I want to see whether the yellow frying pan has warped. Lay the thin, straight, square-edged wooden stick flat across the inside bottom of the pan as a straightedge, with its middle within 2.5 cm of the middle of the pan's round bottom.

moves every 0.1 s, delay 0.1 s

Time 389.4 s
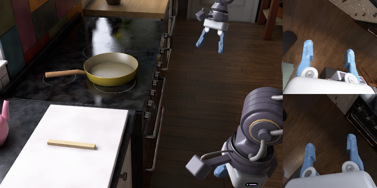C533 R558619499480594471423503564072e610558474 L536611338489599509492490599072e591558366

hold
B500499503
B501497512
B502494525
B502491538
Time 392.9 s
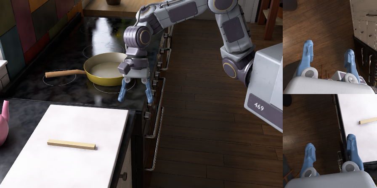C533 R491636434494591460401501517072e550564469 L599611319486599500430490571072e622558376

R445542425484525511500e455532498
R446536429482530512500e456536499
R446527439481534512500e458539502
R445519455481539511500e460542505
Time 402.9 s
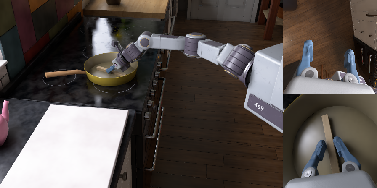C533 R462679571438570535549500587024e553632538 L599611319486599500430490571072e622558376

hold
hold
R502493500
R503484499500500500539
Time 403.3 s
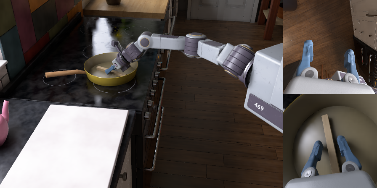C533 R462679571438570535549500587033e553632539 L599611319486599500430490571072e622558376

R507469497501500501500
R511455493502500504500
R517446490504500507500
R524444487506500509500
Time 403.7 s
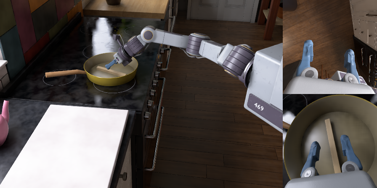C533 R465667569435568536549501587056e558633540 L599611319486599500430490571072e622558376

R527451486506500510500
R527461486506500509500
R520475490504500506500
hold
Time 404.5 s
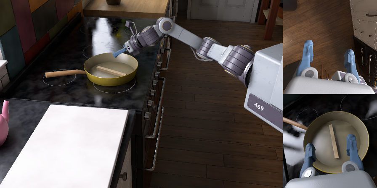C533 R474652564429557540549500587072e568639542 L599611319486599500430490571072e622558376

hold
hold
hold
hold
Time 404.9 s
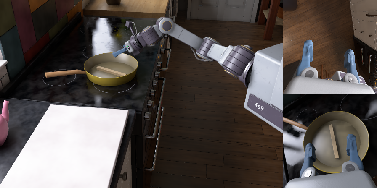C533 R474652564429557540549500587072e568639542 L599611319486599500430490571072e622558376

hold
hold
hold
hold
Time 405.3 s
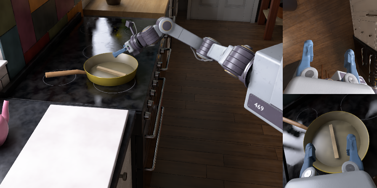C533 R474652564429557540549500587072e568639542 L599611319486599500430490571072e622558376

done
